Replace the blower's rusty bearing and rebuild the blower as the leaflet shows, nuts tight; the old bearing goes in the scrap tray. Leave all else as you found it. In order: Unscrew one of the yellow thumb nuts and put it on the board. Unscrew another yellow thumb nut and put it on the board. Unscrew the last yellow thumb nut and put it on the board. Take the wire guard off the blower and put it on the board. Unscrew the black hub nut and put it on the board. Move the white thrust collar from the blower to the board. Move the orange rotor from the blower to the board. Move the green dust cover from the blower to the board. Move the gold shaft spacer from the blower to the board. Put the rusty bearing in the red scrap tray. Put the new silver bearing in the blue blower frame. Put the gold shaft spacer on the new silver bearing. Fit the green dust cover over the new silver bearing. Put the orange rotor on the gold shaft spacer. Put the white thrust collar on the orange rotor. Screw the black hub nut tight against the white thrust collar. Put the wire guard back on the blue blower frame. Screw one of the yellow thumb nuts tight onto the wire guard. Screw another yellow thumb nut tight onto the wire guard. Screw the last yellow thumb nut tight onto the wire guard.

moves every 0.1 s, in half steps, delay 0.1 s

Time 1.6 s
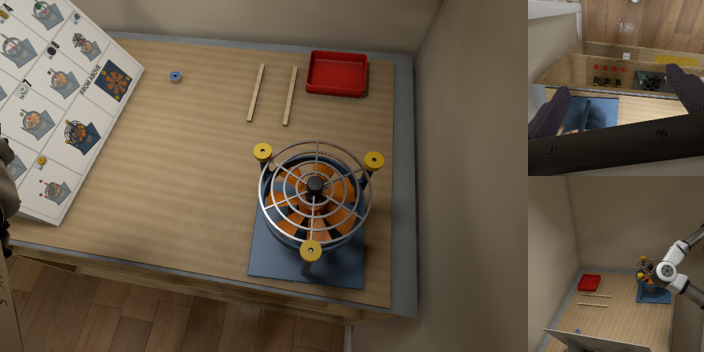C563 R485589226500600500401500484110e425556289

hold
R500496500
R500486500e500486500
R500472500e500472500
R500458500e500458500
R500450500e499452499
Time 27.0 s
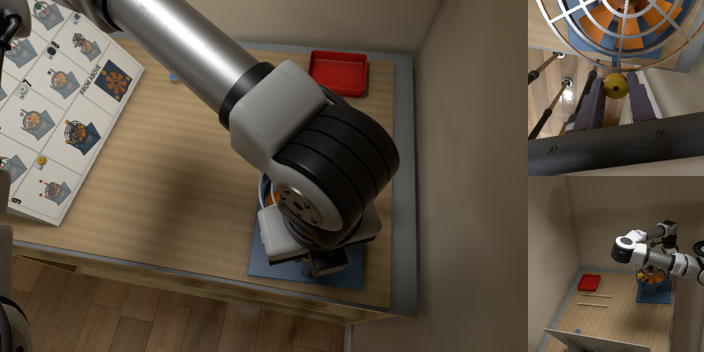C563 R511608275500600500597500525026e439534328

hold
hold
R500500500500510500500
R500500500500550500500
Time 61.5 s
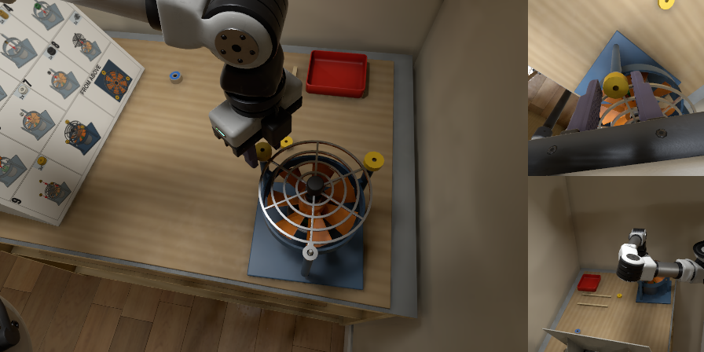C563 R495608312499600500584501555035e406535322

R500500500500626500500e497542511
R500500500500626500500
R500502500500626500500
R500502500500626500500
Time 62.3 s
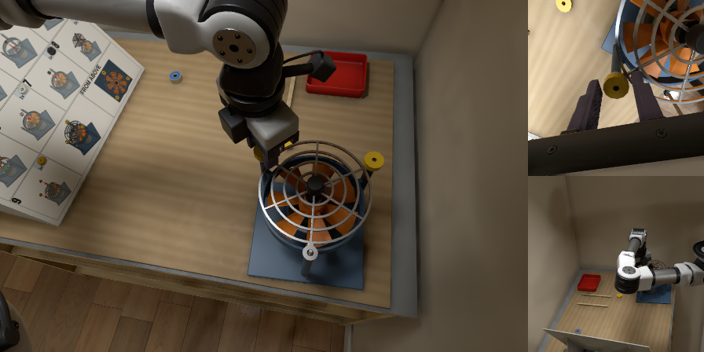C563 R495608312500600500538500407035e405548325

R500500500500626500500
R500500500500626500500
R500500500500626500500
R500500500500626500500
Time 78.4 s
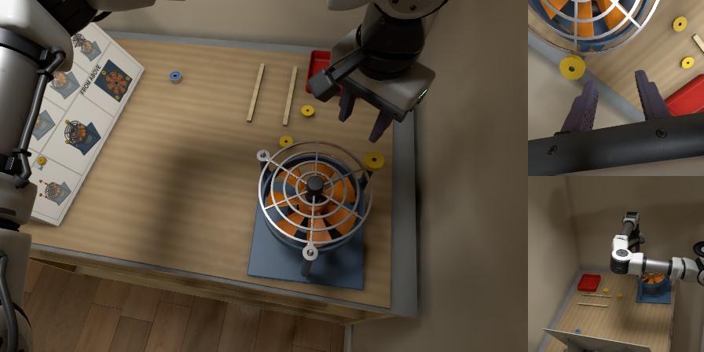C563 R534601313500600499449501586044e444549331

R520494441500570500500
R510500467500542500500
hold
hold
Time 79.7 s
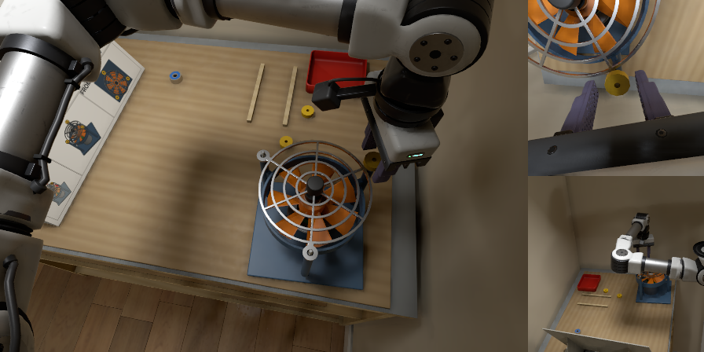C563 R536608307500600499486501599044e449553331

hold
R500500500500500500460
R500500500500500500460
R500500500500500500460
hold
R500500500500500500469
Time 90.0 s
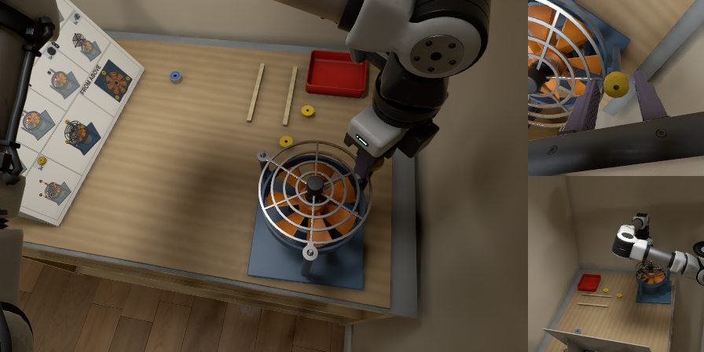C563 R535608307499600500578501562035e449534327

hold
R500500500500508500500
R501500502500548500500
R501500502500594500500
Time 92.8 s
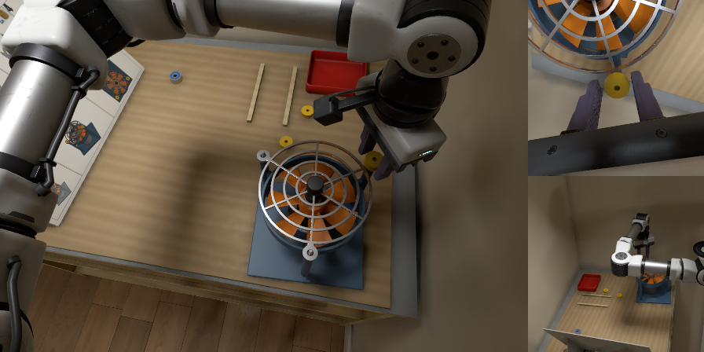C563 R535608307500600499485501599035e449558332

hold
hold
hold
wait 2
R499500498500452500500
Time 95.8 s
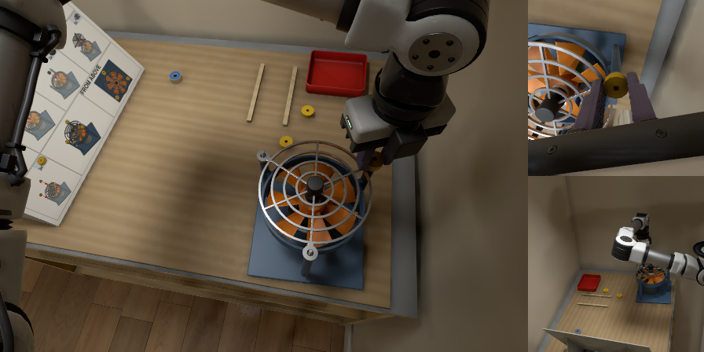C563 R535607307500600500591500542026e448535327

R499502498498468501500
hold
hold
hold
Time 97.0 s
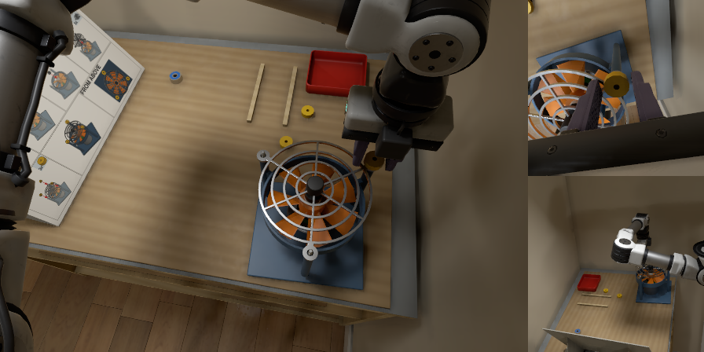C563 R535608307499600500591501459035e448542330

R500500500499626498500
R500502500500626500500
R500500500502626499500
R502500499500626500500
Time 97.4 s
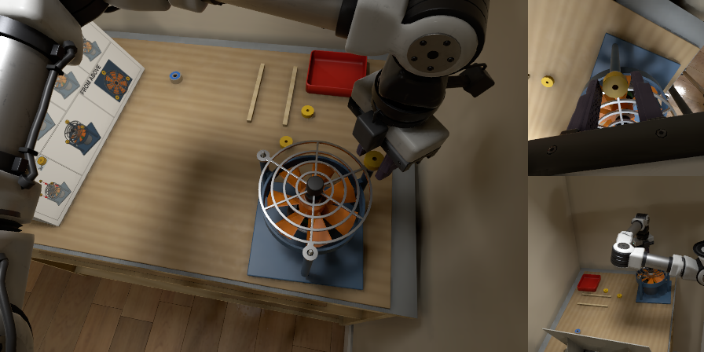C563 R535608307500600500515500401035e448546331

R500502500500626500500
R500502500500626500500
R500500500500624500500e501526504
R500498500500624500500
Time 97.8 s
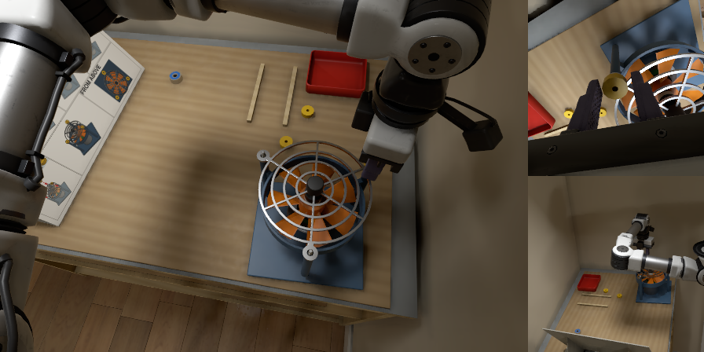C563 R535608307500600500442500418035e448551331

R500500500500626500500
R500500500500626500500
R500500500500626500500
R500500500500626500500
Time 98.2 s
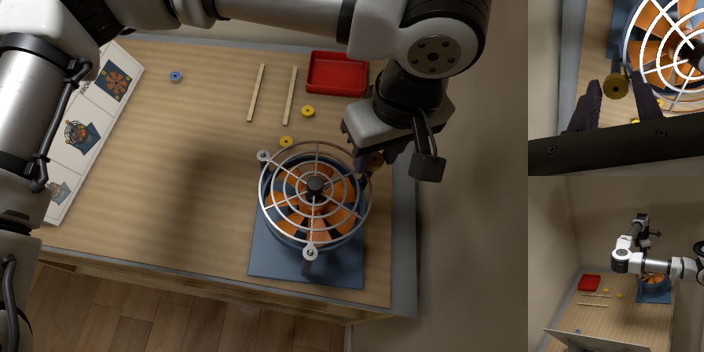C563 R535608307500600500400500492035e449554332

R500500500500626500500
R500500500500626500500
R500500500500626500500
R500500500500626500500
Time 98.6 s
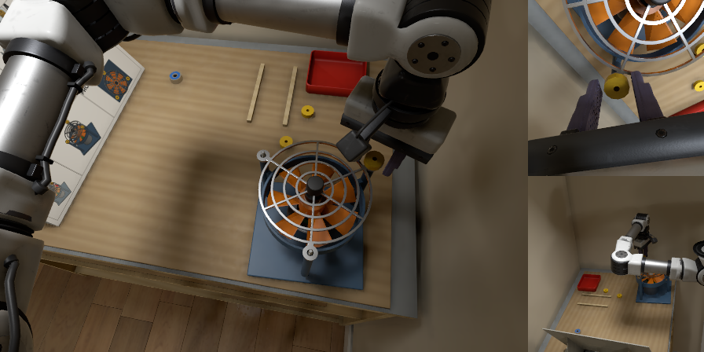C563 R535608307500600499431501572035e449556332

R500500500500618500465e504518501
R500500500500576500500
R499500498500530500500
hold
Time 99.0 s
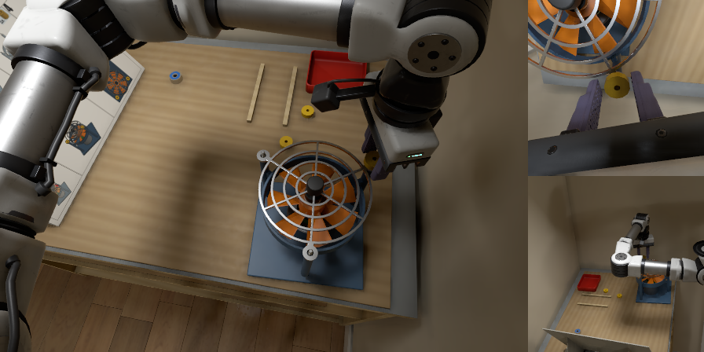C563 R535607307500600499490501599030e449558332

R499500496
R499500498500500500500
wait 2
R499500498500452500500
R499500498500402500500
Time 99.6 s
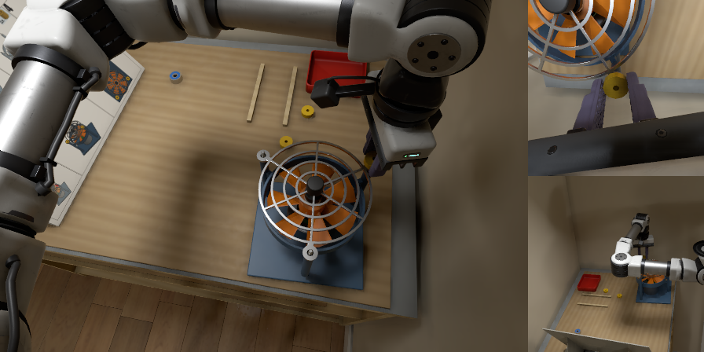C563 R535607307500600500480500598026e449558332

R499500498500376500500
R499500498500374500500
R499500498500374500500
R499500498500374500500
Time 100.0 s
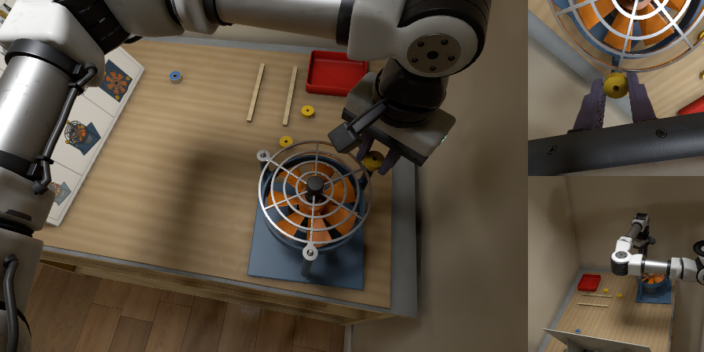C563 R535607307501600500412501548026e449555332

R499502498500374500500
R499502498498374501500
R497502499498372501500
R497502499500372500500
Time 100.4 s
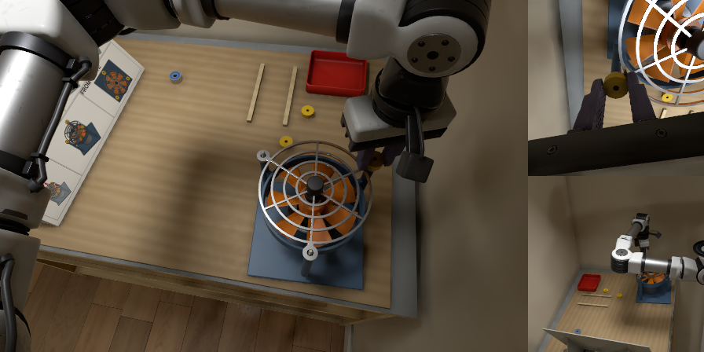C563 R535607307501600500412501453026e448552331

R497502499498374501500e499492498
R499502498498374501500
R499502498500374500500
R499502498500374500500
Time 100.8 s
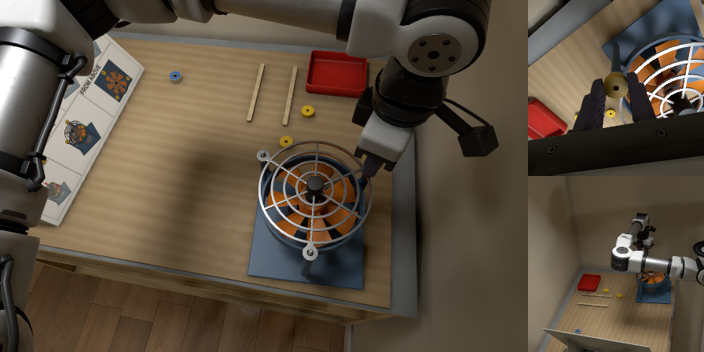C563 R535607307500600501470501405026e448549331

R497502499498374501500
R497502499498374501500
R497502499500374500500
R499502498500374500500
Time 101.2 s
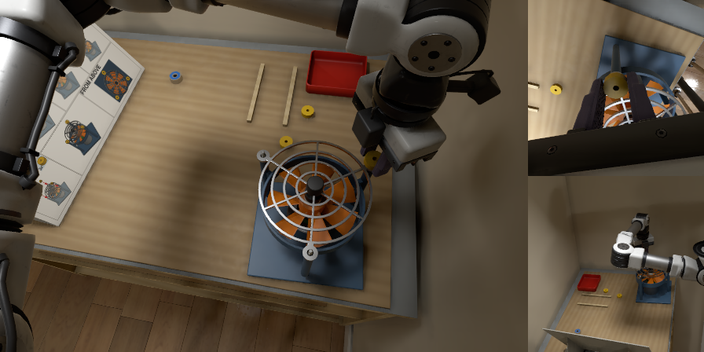C563 R535607307500600501563500422026e448544330

R499502498498374501500e501482496
R499502498498374501500
R499502498498374501500
R499502496500374500500
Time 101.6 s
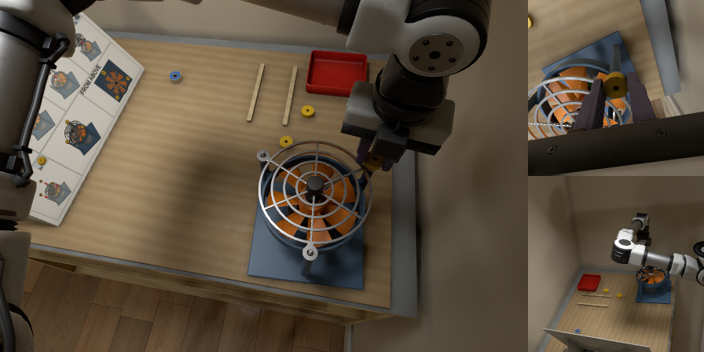C563 R535607307500600500599500488026e448540329

R499502496500374500500
R499502496498384501514e500478494
R499502496498424501509
R499502496500468500500
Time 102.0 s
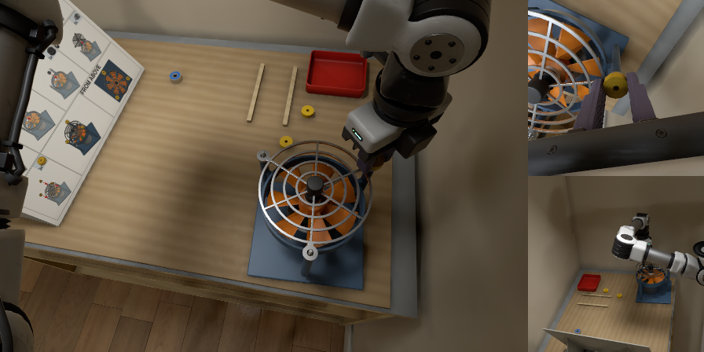C563 R535607307500600500580500560026e448535328

hold
hold
hold
R501500502500508500500
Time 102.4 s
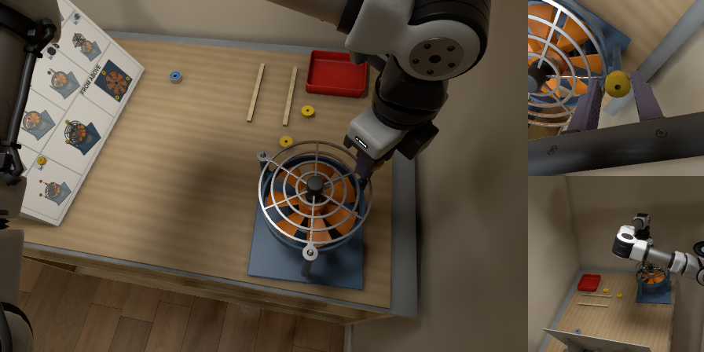C563 R535608306500600500579500562035e448535327

R501500502500548500500
R501500502500594500500
R500500500498620501500
R500500500500624500500
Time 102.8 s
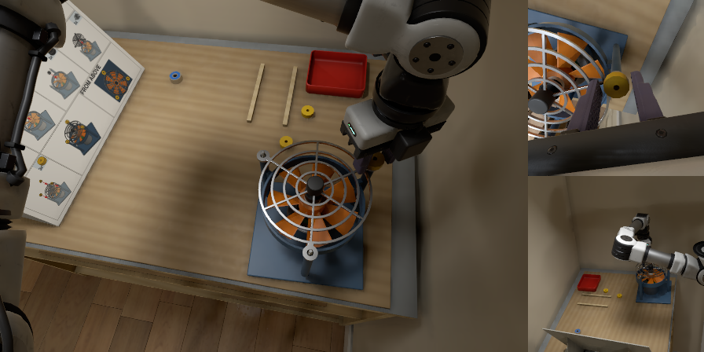C563 R535608307499600500599501513035e448538329

R500500500500624500500
R499500498500624500500
R502500499500626500500e499534509
R500500500500626500500
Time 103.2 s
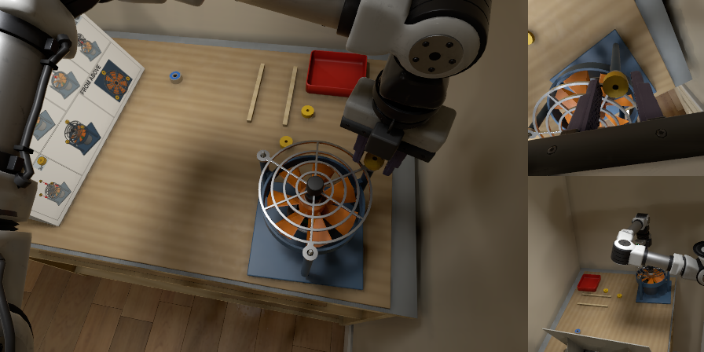C563 R535607306500600500574501433035e448544330

R500502500500624500500
R500500500500624500500
R500500500500624500500
R500500500500626500500
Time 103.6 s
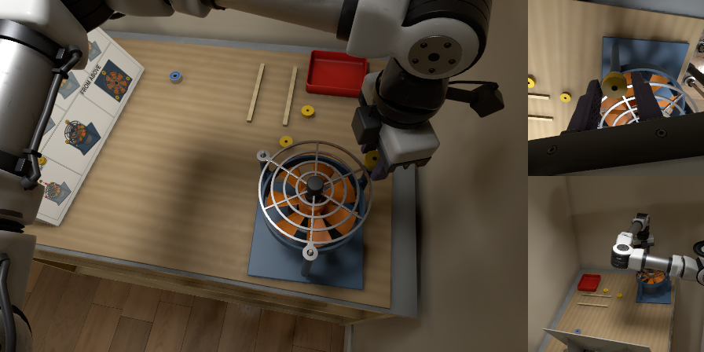C563 R535607307500600501496501400035e448548331

R500500500500626500500
R500500500500624500500
R500500500500624500500
R500502500500624500500
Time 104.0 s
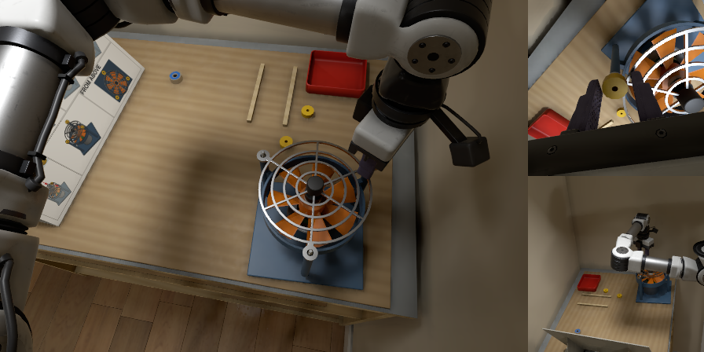C563 R535607307500600500421501439035e448551331

R500500500500626500500e499520503
R500500500500624500500
R500500500500624500500
R500500500500624500500
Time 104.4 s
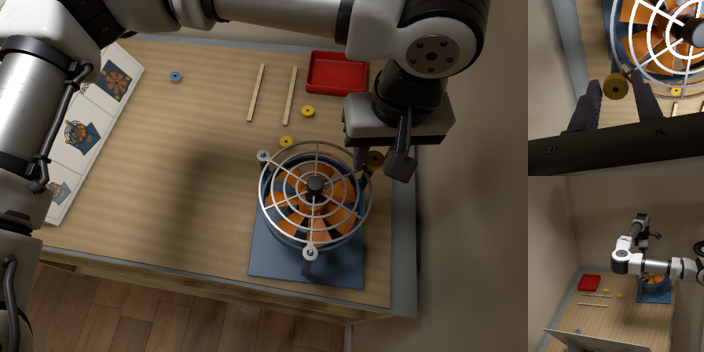C563 R535608307501600500405501532035e448555332

R498500501500626500500
R500500500500626500500
R500500500500624500500
R502500499500616500465e504516501
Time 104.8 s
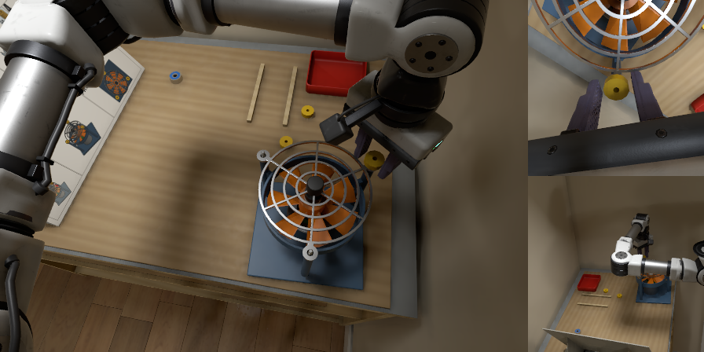C563 R535608306500600499454501589035e448557332

R500500500500576500500
R500500500502532499500
hold
hold
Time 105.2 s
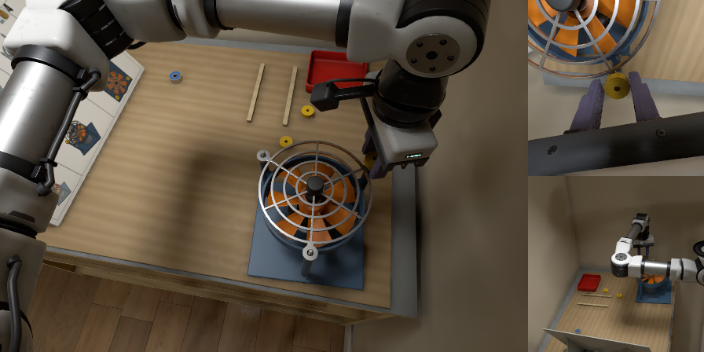C563 R535607307501600500487500599026e449558332

hold
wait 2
R499500498498452501500
R499500498498406501500
R499500498500380500500
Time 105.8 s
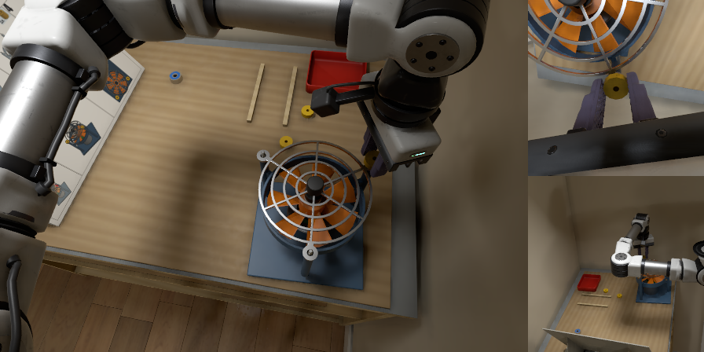C563 R535607307501600500457500590026e449557332

R499502498498380501500
R499502498498380501500
R499502498498380501500
R499502498498380501500e502496499
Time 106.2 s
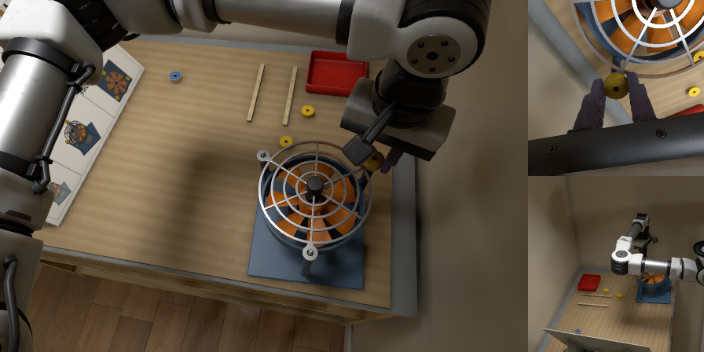C563 R535607307501600500402501518026e448554332

R499502498500380500500
R499502498500380500500
R497502499498378501500
R497502499498378501500
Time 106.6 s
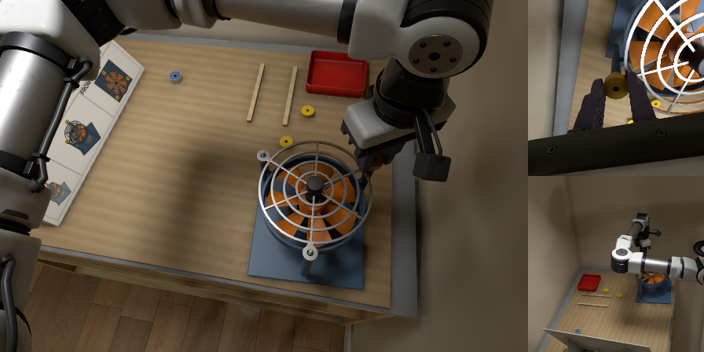C563 R535607307500600500415500447026e449552331

R497502499500380500500
R497502499500380500500
R497502499500380500500
R497502499500380500500
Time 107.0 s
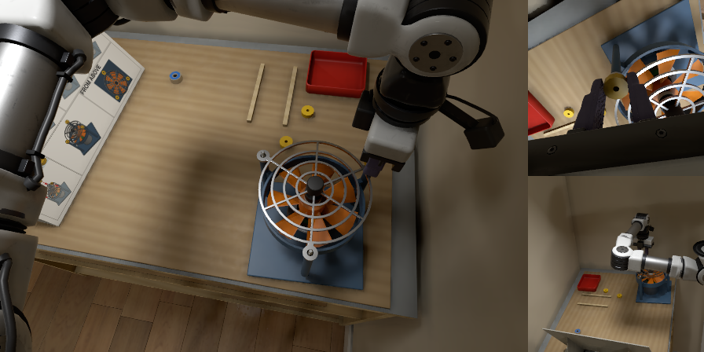C563 R535607307500600500483500401026e448548331

R497502499500380500500
R497502499500380500500e497486497
R497502499500378500500
R497502499500378500500
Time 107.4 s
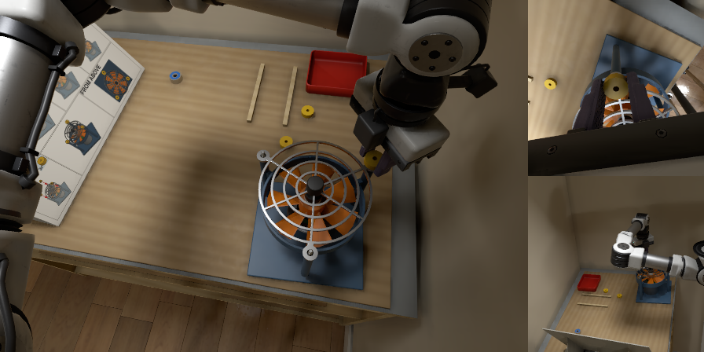C563 R535607307500600500570500429026e448545330

R497502497500380500500
R497502497498380501500
R497502497498380501500
R499502496500380500500e503480495
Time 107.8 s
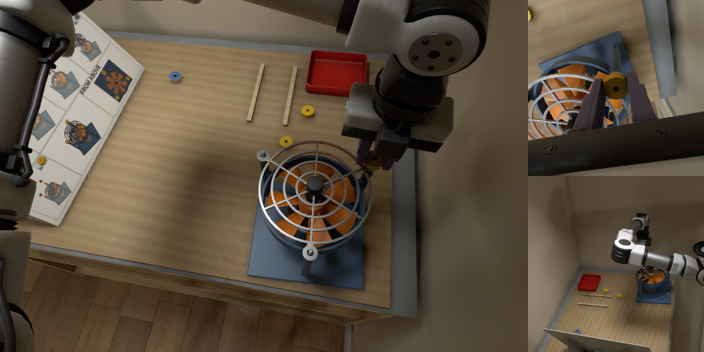C563 R535607307500600500600500495026e448540329

R499502498500388500500
R499500498498426501500
R499498498
R499496498
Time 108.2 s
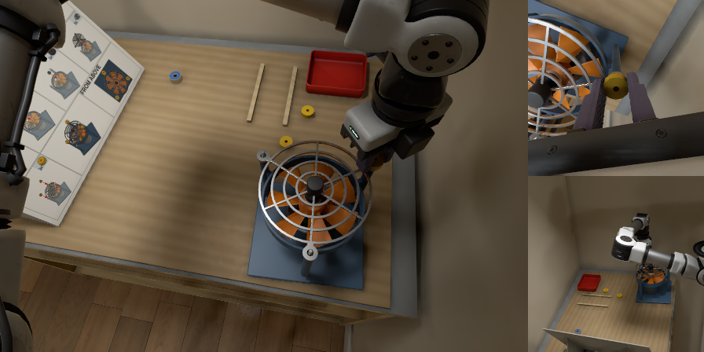C563 R535607307500600500588500547026e448537328

R499494498
R499494498500500500500
hold
hold
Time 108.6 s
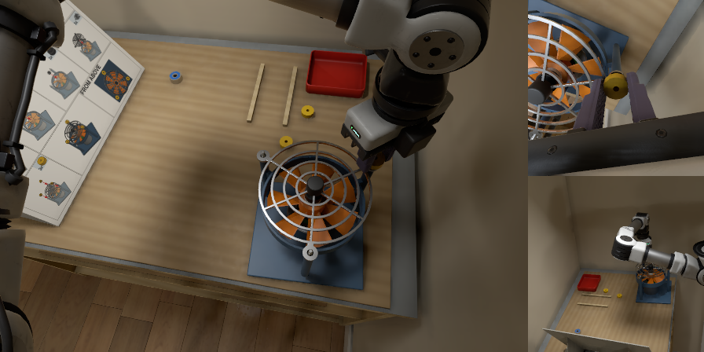C563 R535606307500600500588500547026e448536328

hold
R500480500500504500500
R501462504500508500500
R504470520500516500500
R510500541500526500500
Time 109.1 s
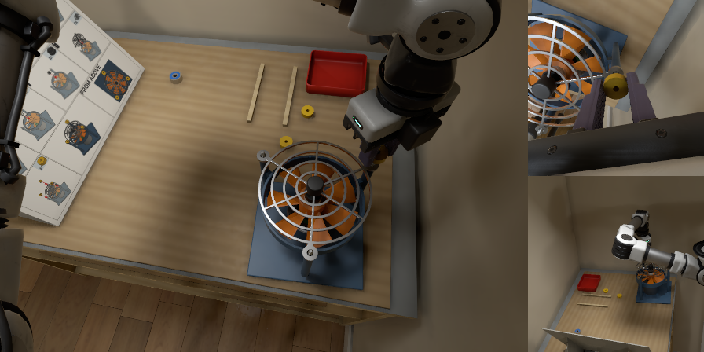C563 R536601308500600500591500541026e447535328

R515536569500544500500
R520560590500562500500
R520578599500572500500
R521588601502574499500
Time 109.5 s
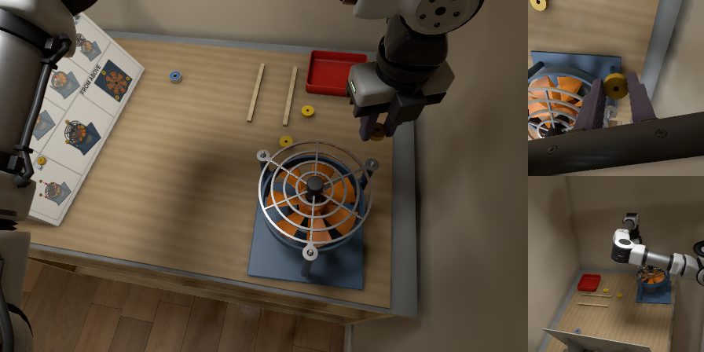C563 R539612324499600499600501504026e449544330

R520596599502576499500
R522598596502576499500
R521602594502576499500
R520602592501574497500
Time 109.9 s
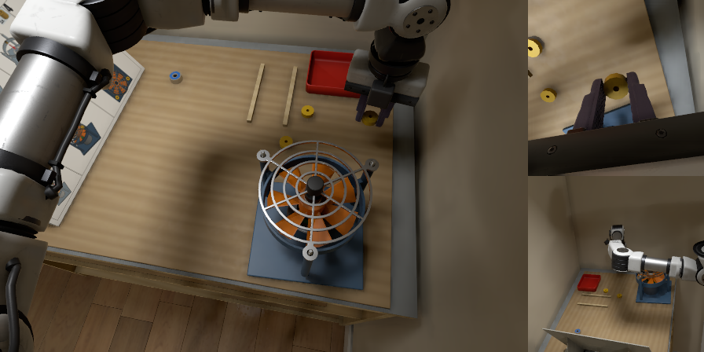C563 R544631344499600499588501453026e456558331

R514594573501564497500
R511580551502550499500
R506558525502530499500
R504536511502512499518
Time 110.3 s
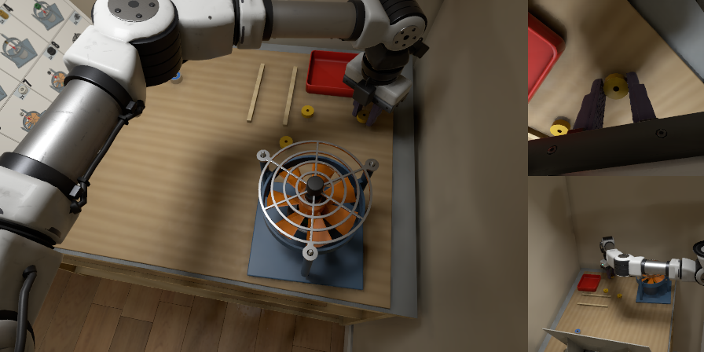C563 R546648355499600500566500425026e462569329

R501516502
hold
hold
hold
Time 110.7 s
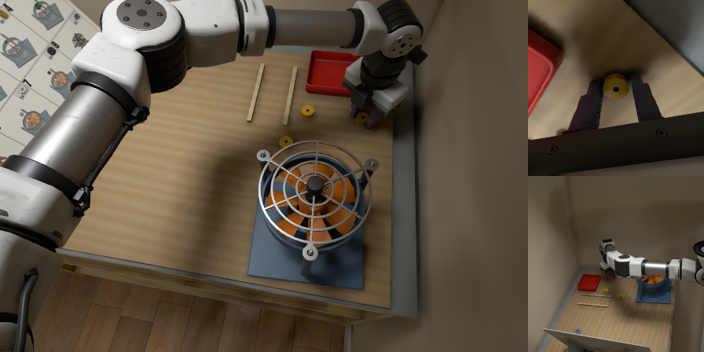C563 R546649355499600500565500424044e462570329

hold
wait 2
R500474500500506500500
R497442499500516500500
R490408491500538500500
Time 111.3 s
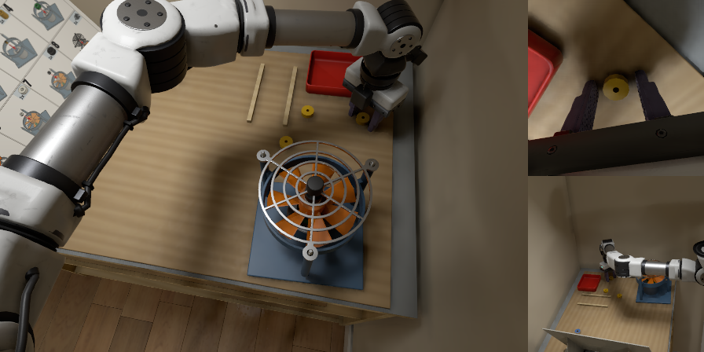C563 R546646355500600500563500423044e461567330

R481392475500558500500
R471388457500570500500
R463394439500574500500
R455408422498574501500
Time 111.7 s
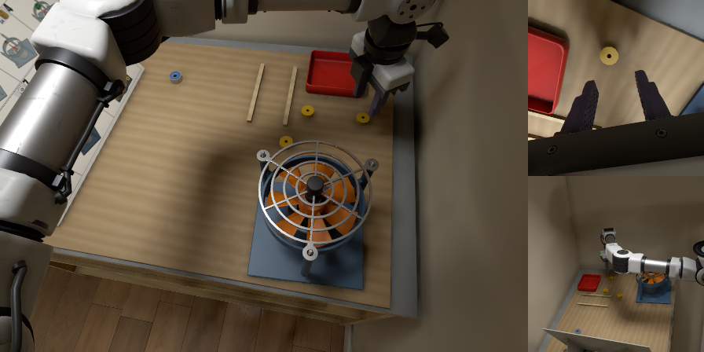C563 R542625349500600501528501404044e452554331

R451420409498574501500
R447432400498574501500
R447440391498574501500
R444448388498574501500e450480496
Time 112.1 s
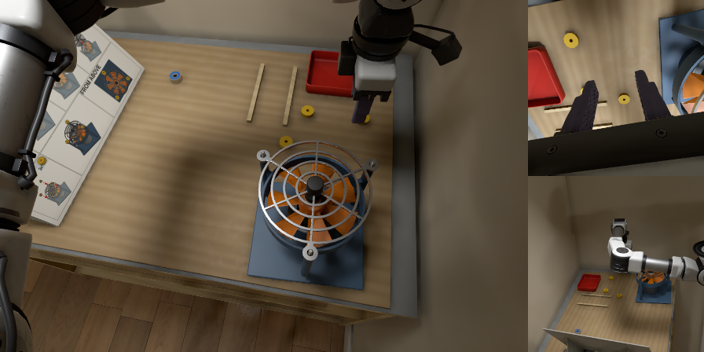C563 R530608328501600501470501405044e440546331

R442454384499574503500e456484496
R443462386499574503500e461488496
R444470390498570501500e469490496
R452486415498556501500e476500498
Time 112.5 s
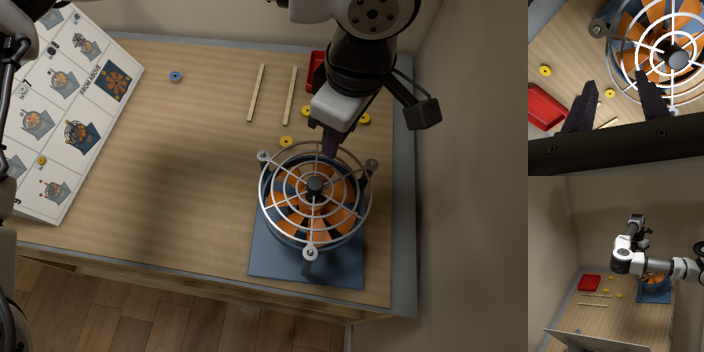C563 R520601308501600501431501427044e431543330

R463498441498538501500e485504499
R482504470498520501500e494506500
Re500504500
R499500498
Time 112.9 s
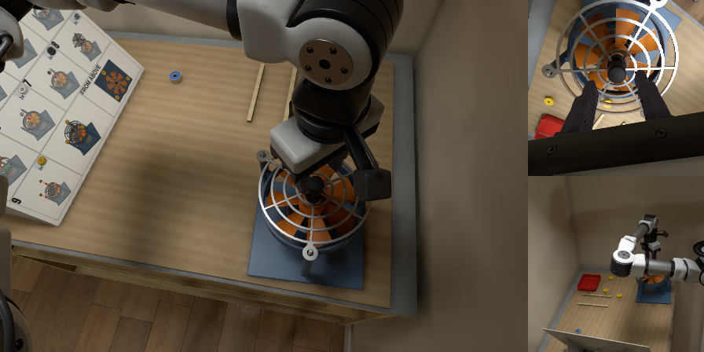C563 R514600298501600500416501446044e429544330

hold
hold
R501520502
R499538503
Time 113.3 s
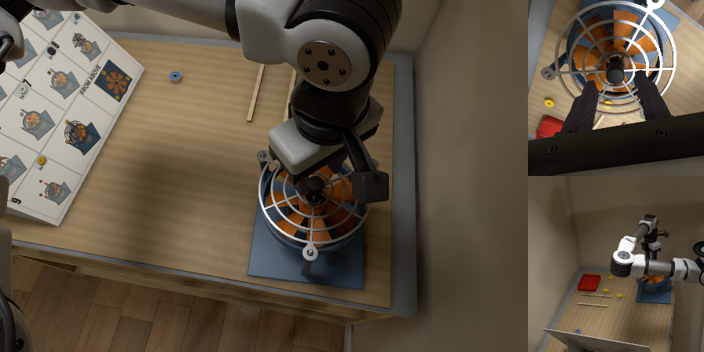C563 R514602298501600500416501445044e429544330

R499546503
R499536503
R500520500
hold
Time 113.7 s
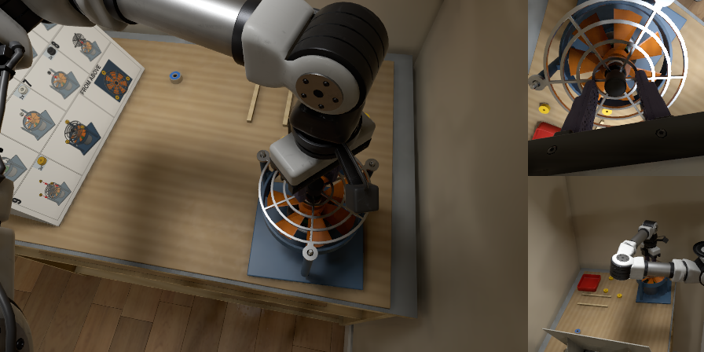C563 R513608298501600500416501445044e429548331

R500502500
R500500500500500500460
R500500500500500500460
R500500500500500500460
hold
R500500500500500500460
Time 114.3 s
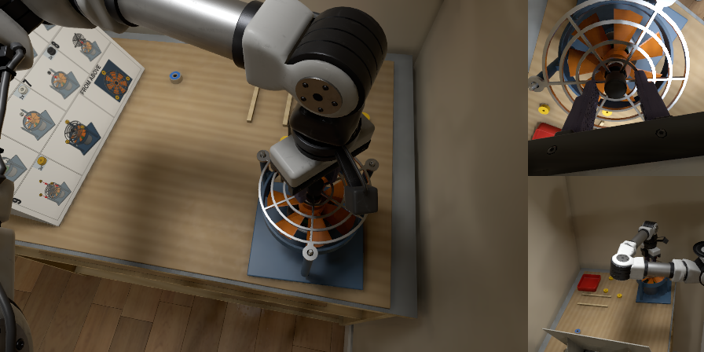C563 R514608298501600500416501445028e429548331

R500500500500500500472
hold
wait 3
R500486500
R502474499
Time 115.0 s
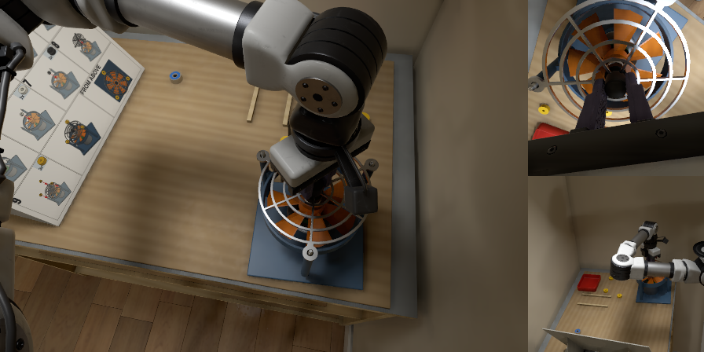C563 R514608298501600500416501446022e429547331

R502468499
R501470497
R500482500
R500492500
